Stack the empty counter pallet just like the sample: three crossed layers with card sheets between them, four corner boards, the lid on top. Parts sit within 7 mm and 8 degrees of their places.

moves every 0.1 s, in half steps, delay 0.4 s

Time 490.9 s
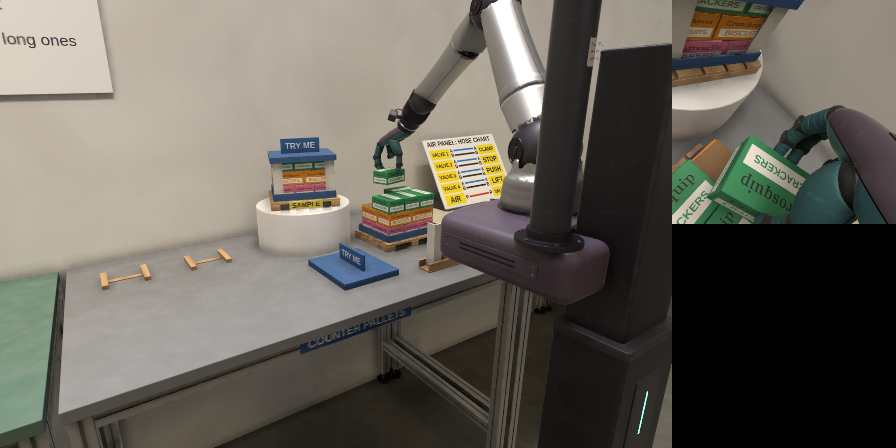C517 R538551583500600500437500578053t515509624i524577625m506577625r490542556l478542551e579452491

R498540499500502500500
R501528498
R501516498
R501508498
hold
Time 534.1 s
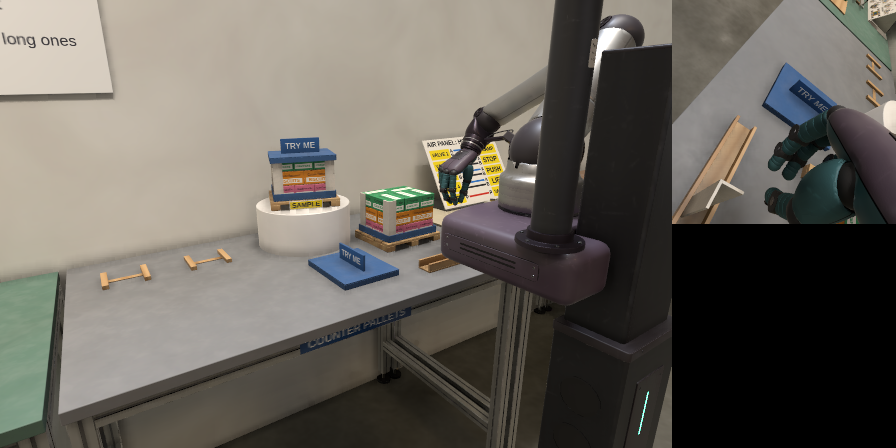C517 R584566533500600500414500450014t515532624i524561625m506561625r490540566l479539560e646472484

hold
hold
hold
hold
hold
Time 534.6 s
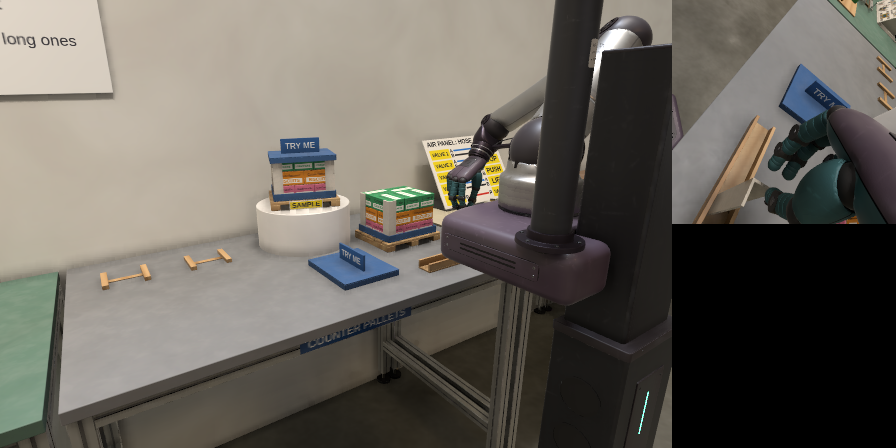C517 R588570530500600500414500449014t515532624i524561625m506561625r490540566l479539560e648472483

hold
R497498497
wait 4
R500504500t500497500i500504500m501503500
R500508500
R502514501m500503500
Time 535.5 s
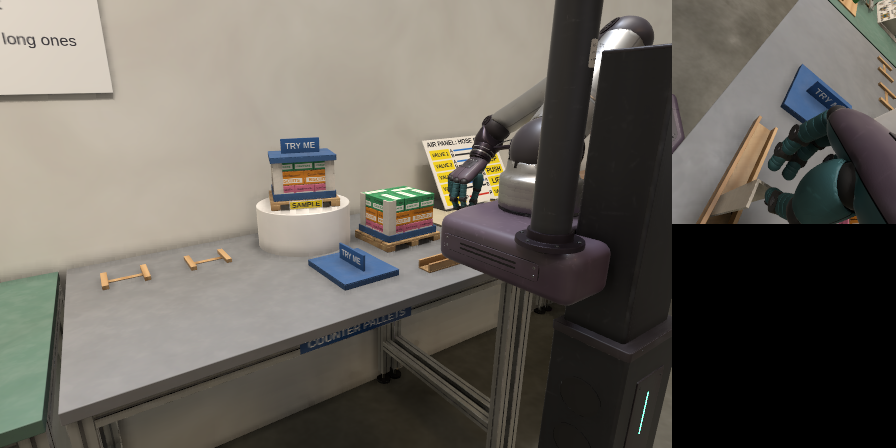C517 R588570529500600500414500449014t515532624i524561625m506561625r490540566l479539560e648472483

R500516500
R500518500
R499518497
R501518498
R501516498
R501510498
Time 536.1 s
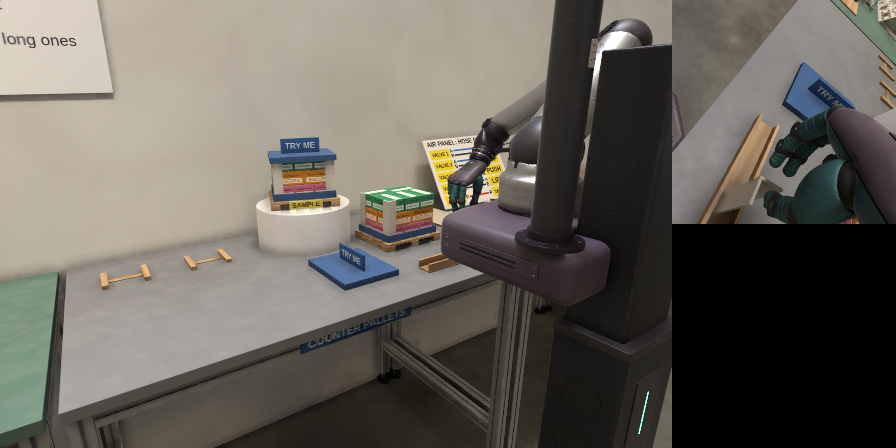C517 R588573530500600500414500449020t515529624i524565625m506564625r490540566l479539560e648474484

hold
hold
hold
Rt500505500i500495500m500496500
hold
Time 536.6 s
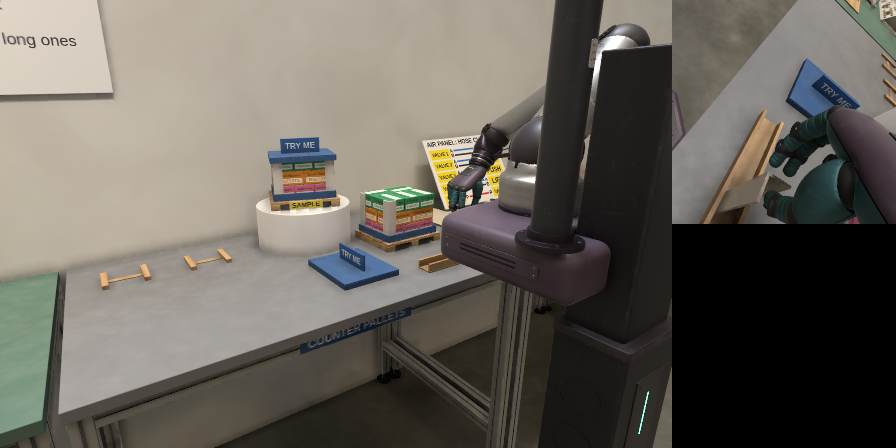C517 R588576530500600500414500449020t515529624i524565625m506564625r490540566l479539560e649476485

Rt500505500i500495500m500496500
Rt500504500i499495500m500495500
Rt500504500i500495500
Rt500504500i500495500m500495500
Rt500504500i500495500m500495500
Rt500504500i500495500m500495500
Rt500501500i499499500m500500499
